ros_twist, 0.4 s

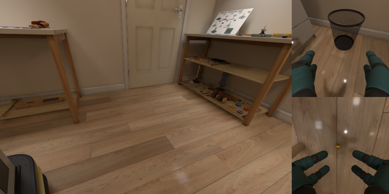R 476 -163 81, -1 0 -100, 30 95 0, 48, tips 18 -32 116, 19 32 116, -19 32 116, -19 -32 116. L 530 222 333, 82 0 -57, 0 -100 0, 112, tips 19 66 131, 19 -66 131, -19 -66 131, -19 66 131. Base. Camera -350 469 775, -60 -64 -48, -74 67 3

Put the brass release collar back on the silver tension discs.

right_twist: {linear: {x: 0.020, y: -0.006, z: -0.061}, angular: {x: 0.01, y: 0.01, z: -0.14}}
right_gripper: {position: 0.048}
right_thumb: {thumb_x: 0.000, thumb_y: 0.000, thumb_z: 0.000}
right_index: {index_x: 0.000, index_y: 0.000, index_z: 0.000}
right_middle: {middle_x: 0.000, middle_y: 0.000, middle_z: 0.000}
right_ring: {ring_x: 0.000, ring_y: 0.000, ring_z: 0.000}
left_twist: {linear: {x: 0.000, y: 0.000, z: 0.000}, angular: {x: 0.00, y: 0.00, z: 0.00}}
left_gripper: {position: 0.112}
left_thumb: {thumb_x: 0.000, thumb_y: 0.000, thumb_z: 0.000}
left_index: {index_x: 0.000, index_y: 0.000, index_z: 0.000}
left_middle: {middle_x: 0.000, middle_y: 0.000, middle_z: 0.000}
left_ring: {ring_x: 0.000, ring_y: 0.000, ring_z: 0.000}
cmd_vel: {linear: {x: 0.000, y: 0.000}, angular: {z: 0.000}}
